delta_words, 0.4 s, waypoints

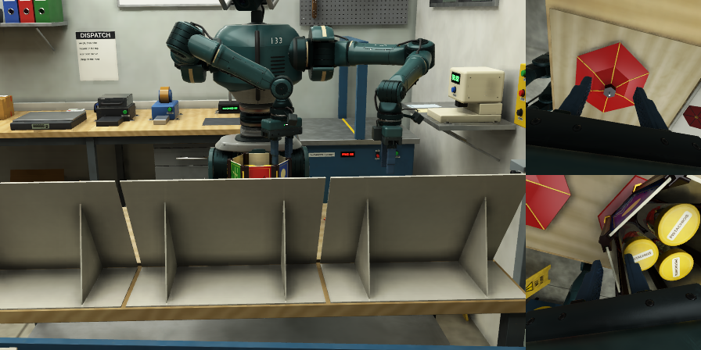R 49 417 1608, -1 100 0, -86 0 -52, 33. L 344 426 1558, 0 100 0, 1 0 -100, 62. Base. Camera 597, 0 28 96, 100 1 0

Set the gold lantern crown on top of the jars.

R right 0 tipaway 0 open 15 L right 0 B500500500
